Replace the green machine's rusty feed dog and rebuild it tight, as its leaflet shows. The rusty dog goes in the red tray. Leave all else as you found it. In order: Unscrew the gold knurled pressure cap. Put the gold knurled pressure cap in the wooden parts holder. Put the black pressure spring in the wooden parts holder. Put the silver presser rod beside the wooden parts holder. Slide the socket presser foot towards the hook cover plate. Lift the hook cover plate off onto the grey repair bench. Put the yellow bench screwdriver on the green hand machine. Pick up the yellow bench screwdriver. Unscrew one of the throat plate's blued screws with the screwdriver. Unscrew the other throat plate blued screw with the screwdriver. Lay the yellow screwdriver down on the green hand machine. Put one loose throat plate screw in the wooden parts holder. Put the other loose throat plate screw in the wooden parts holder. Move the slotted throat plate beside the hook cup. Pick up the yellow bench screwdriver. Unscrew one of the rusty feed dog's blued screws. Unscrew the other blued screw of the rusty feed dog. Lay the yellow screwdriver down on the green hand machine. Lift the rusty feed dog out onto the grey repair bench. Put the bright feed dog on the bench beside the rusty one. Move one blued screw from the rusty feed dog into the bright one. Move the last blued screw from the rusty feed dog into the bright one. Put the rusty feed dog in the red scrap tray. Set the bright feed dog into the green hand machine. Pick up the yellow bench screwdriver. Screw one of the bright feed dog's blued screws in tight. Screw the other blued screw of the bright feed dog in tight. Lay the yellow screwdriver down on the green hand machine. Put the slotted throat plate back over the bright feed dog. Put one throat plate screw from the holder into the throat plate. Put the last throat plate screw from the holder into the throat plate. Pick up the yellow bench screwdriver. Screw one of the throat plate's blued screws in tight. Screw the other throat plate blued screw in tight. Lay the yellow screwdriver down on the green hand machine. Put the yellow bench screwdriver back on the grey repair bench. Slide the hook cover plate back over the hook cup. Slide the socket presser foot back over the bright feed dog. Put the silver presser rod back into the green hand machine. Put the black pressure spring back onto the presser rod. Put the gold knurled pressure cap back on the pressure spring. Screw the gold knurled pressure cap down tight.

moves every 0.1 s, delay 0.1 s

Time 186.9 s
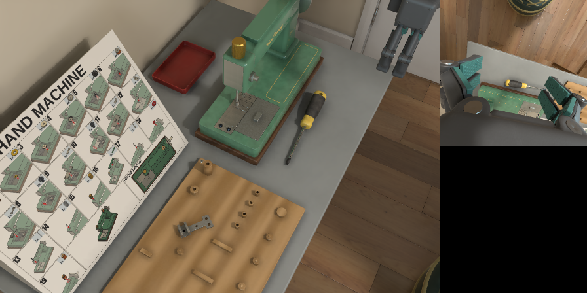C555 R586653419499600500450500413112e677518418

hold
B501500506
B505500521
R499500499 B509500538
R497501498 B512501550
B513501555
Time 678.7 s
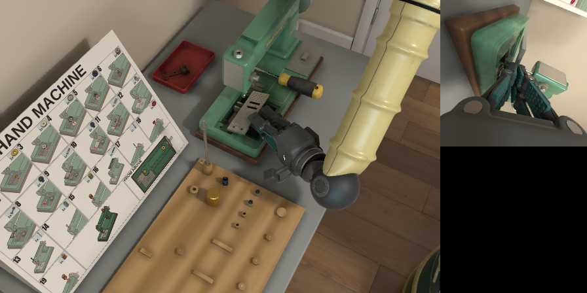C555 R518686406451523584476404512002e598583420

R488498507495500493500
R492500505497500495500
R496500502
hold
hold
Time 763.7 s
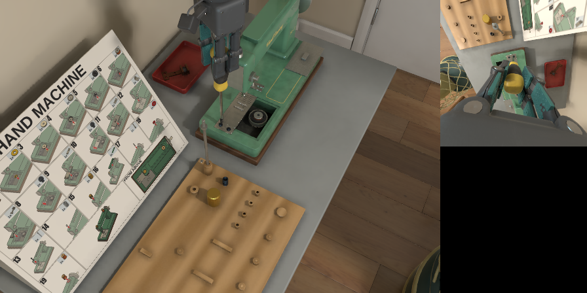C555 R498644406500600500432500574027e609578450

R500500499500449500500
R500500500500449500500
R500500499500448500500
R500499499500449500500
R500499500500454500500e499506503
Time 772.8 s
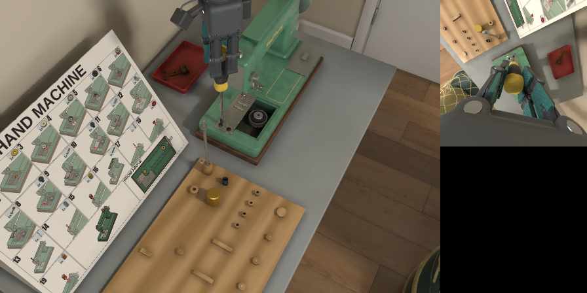C555 R498644406500600501454500589027e610575448

R500500500499448500500
R500499499500448501500e498508506
R500500499500448501500
R500499500500449500500
R500500501500448500500
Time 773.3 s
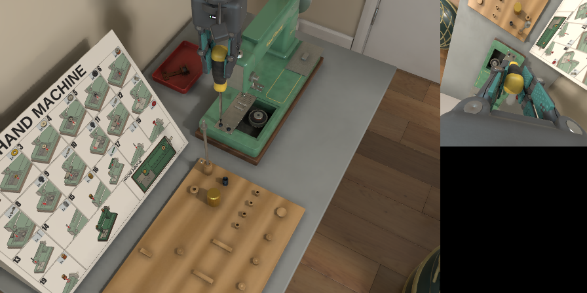C555 R498644406500600500400500509027e609581453

R500500499500451500500
R500499499500459500500
R500499499500468500500
R500500500500480501500
R500500500500489501500
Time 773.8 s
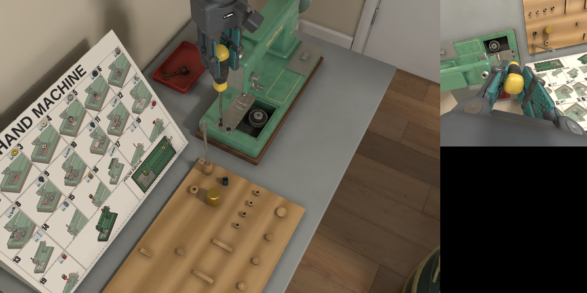C555 R498645406500600500418500443027e608586455

hold
hold
R501501499500502500500
R502502498500503500500
R501502498
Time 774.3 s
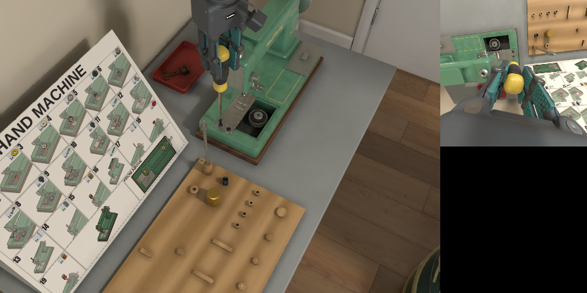C555 R499645406499600500419500442027e608586456

R500502499500502500500
R500502500500510499500
R500503500500521500500
R500502500500535500500
R500501499500546499500e502489493
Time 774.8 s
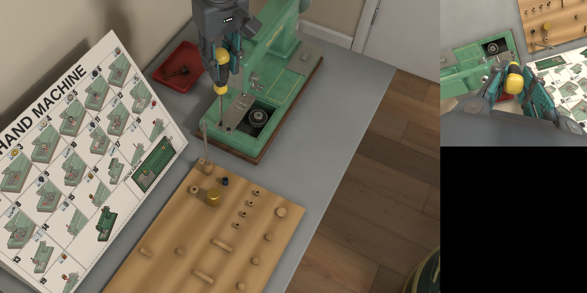C555 R499646406499600500404499471027e608585455

R499502499500552499500
R499502500501552499500
R500502500500552499500
R500502501500552499500
R500502501500552499500
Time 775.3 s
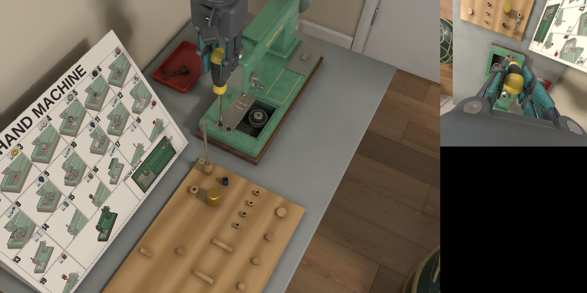C555 R498646406499600500424500565027e609579451

R500502500501552499500e501487488
R500502500501552499500
R500502501501552499500
R501502501500552499500
R501502501500552499500e502486486
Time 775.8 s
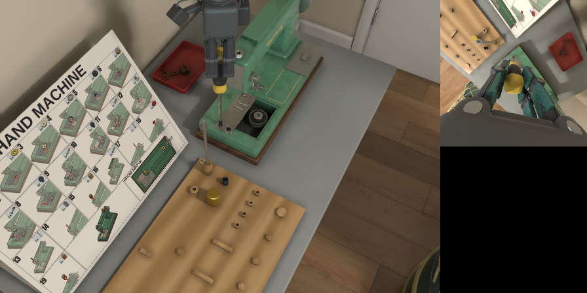C555 R498646407499600499515501599027e611572446

R502502501501552498500
R502502500501552498500
R502502500501552498500
R502500500501536498500
R501497500502510498500
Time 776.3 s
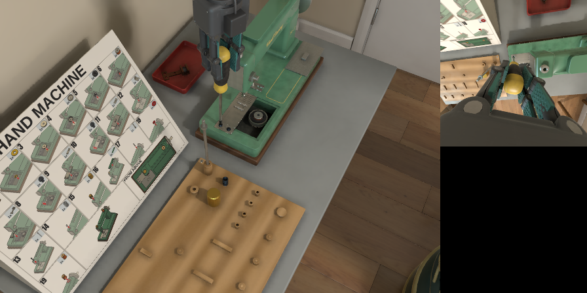C555 R499646407499600499587502549027e613565440

R500496499502483499500
R500495497501460499500
R499496497500449500500e496511509
R499498499499446500500e497511511
R500500500500446501500
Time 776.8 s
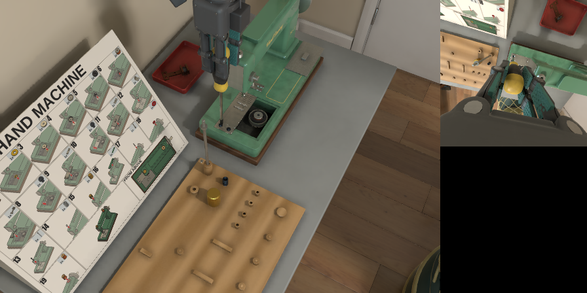C555 R499644406501600500533500594027e611570443

R500500500500448501500
R500500500500449500500
R499499500500449500500
R500499500500448500500
R500500500499448500500e499511508
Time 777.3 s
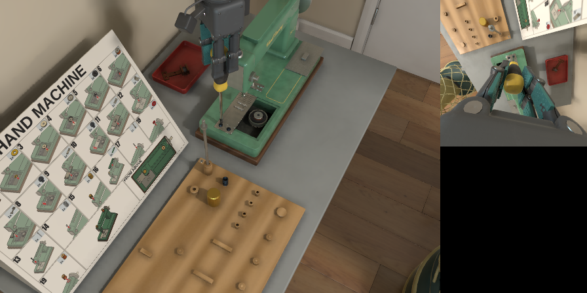C555 R498644406500600501439500579027e610577450

R500500499499449500500
R500500499500449501500
R500500500500448501500
R501500500500449500500
R500500500500451500500
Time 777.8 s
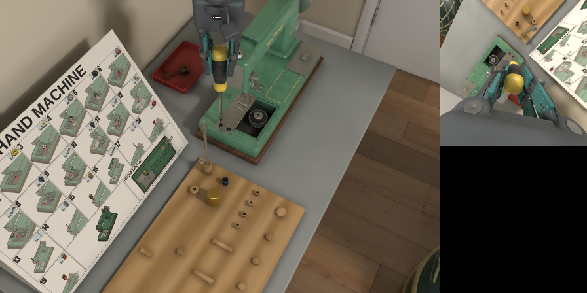C555 R498645406500600500400500492027e608583454

R500499500500458500500
R500499500500467500500
R500499500500478501500
R501500499500489500500
R501500499500495500500
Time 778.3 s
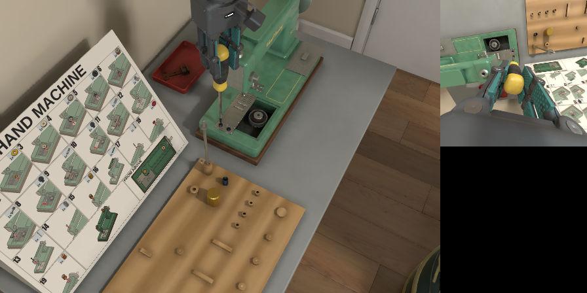C555 R498645406500600500419500441027e608587456

hold
hold
R500501499500502500500
R500502498500504500500
R500503498
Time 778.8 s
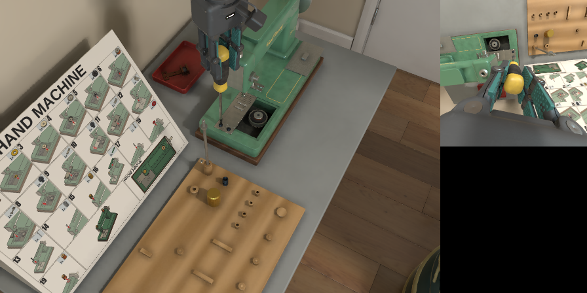C555 R498645406500600500418500442027e608587455

R500503499500503500500
R500502500500510500500e501496498
R500503500500520500500
R500502500500535500500
R500502500500547499500
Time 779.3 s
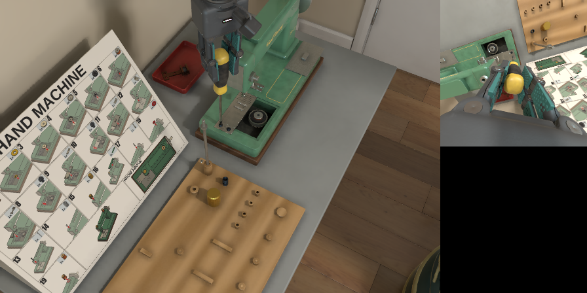C555 R498646406499600500404499472027e608585454

R499502500500551499500
R499502500501551499500
R500502500501552499500
R500502501500553499500e502487491
R500502501500553499500
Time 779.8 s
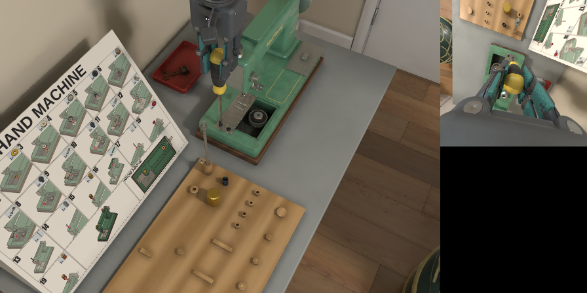C555 R498646406500600500424500566027e609579451

R501502501501552499500
R501502500501552499500
R501502500501552499500
R501502500501552499500
R501502500500551499500e502487487
